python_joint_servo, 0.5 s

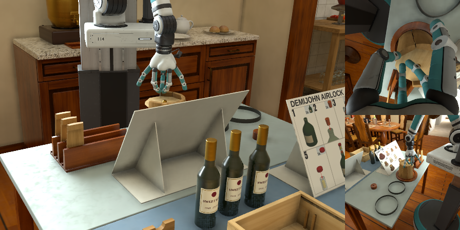R joints -26 25 133 7 29 36, 365 168 182, -12 0 -99, 95 -28 -12, 17, tips 0 -19 146, 89 -29 145, 9 12 146, -9 12 146, -93 -31 144. Torso joints 780. Base. Camera 1796 -152 624, -91 23 -35, 23 97 4
arm.servo_j([-0.457, 0.430, 2.321, 0.123, 0.499, 0.629])
arm.gripper.move(0.017)
arm.move_thumb(0.000, -0.019, 0.146)
arm.move_index(0.089, -0.029, 0.145)
arm.move_middle(0.009, 0.012, 0.146)
arm.move_ring(-0.009, 0.012, 0.146)
arm.move_little(-0.093, -0.031, 0.144)
torso.move(0.780)
base.move(0.000, 0.000, 0.000)

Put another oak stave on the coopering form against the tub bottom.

arm.servo_j([-0.108, 0.410, 2.280, 0.008, 0.567, 0.168])
arm.gripper.move(0.038)
arm.move_thumb(0.000, -0.027, 0.147)
arm.move_index(0.111, -0.036, 0.130)
arm.move_middle(0.015, 0.021, 0.147)
arm.move_ring(-0.015, 0.022, 0.146)
arm.move_little(-0.112, -0.036, 0.130)
